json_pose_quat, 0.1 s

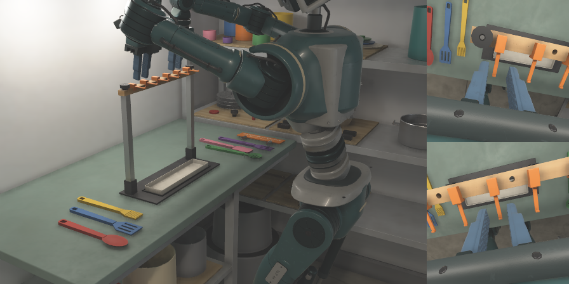R 501 -24 387, 17 0 -99, 3 -100 1, 26. L 495 148 388, 18 0 -98, 0 -100 0, 26. Base. Camera -463 1265 694, 50 -80 -33, -84 -54 0
{"right": {"position": [0.501, -0.024, 0.387], "rotation": [0.003, 0.996, 0.015, 0.084], "gripper": 0.026}, "left": {"position": [0.495, 0.148, 0.388], "rotation": [0.000, -0.996, -0.001, -0.092], "gripper": 0.026}, "base": [0.000, 0.000, 0.000]}

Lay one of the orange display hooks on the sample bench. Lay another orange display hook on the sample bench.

{"right": {"position": [0.503, -0.024, 0.380], "rotation": [0.002, 0.996, 0.016, 0.085]}, "left": {"position": [0.496, 0.148, 0.382]}}
